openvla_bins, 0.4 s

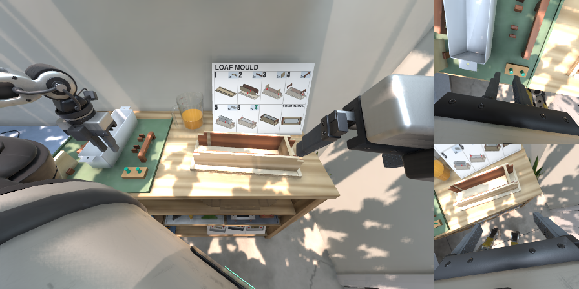R 187 13 207, 7 31 95, 99 13 -12, 110. L -341 10 456, 0 67 74, 100 1 -2, 28. Base. Head 30 48. Camera 481, 0 -67 -74

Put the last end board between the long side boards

128 128 128 128 128 128 255 52 134 127 128 126 127 64 128 128 128 128 128
